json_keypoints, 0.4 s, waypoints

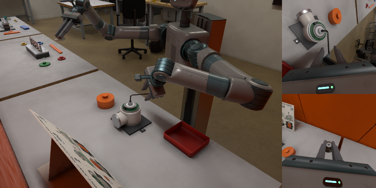R 794 -101 327, 62 56 -56, 67 -74 0, 22. L 412 370 147, 6 -64 -76, 7 -76 64, 42. Base. Camera 666 1175 665, -23 -82 -52, -96 27 0
{"right": {"points": [719.9, -168.0, 394.1, 779.9, -85.7, 327.3, 807.8, -116.5, 327.3]}, "left": {"points": [404.6, 446.7, 239.2, 413.8, 345.9, 167.5, 409.5, 393.5, 127.3]}, "base": [0.0, 0.0, 0.000]}

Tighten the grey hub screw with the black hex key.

{"right": {"points": [720.1, -168.1, 394.1, 787.3, -93.7, 327.3, 800.7, -108.6, 327.3]}, "left": {"points": [409.3, 410.5, 259.9, 415.7, 339.0, 158.5, 410.1, 399.4, 136.1]}, "base": [0.0, -0.1, 0.000]}
